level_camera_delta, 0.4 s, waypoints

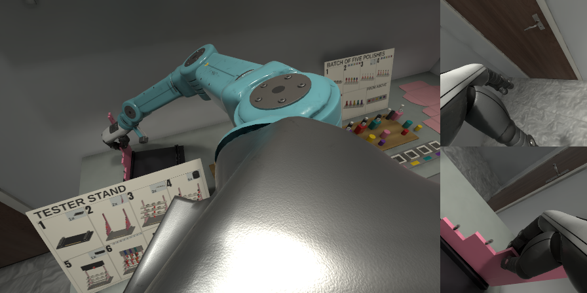R -371 585 499, -11 97 23, -97 -6 -25, 0, tips 16 38 124, 20 53 126, 4 53 125. L -471 198 -165, 0 100 0, 95 0 -32, 96, tips 15 12 123, 21 -106 124, 4 -106 125. Base. Head -71 50. Camera 719, 0 76 65, 100 0 0

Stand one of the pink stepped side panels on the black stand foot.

R501508497498500499500t504529486i499479490m501491495 L500500500 B500500500
